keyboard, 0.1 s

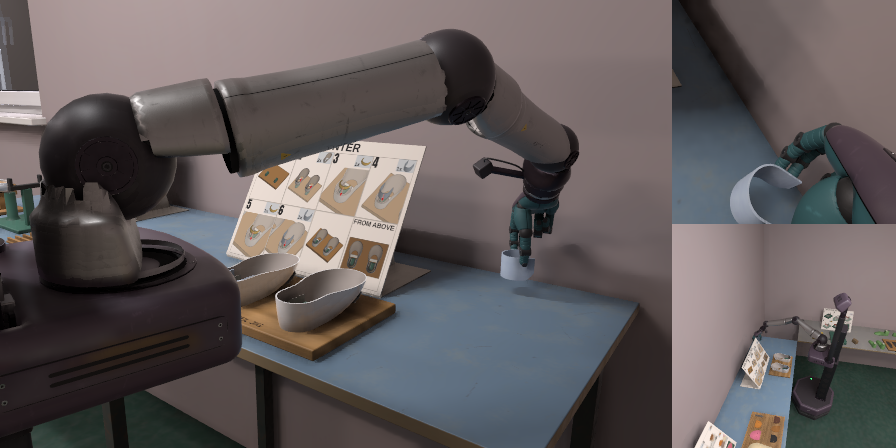R 343 302 983, 0 100 0, 18 0 98, 50, tips 15 13 125, 23 78 126, 6 79 125, -10 40 59, -22 40 53. Base. Camera 1160, 0 24 97, 100 0 0

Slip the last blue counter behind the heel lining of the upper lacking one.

> a20 r8 s9 q4 x15
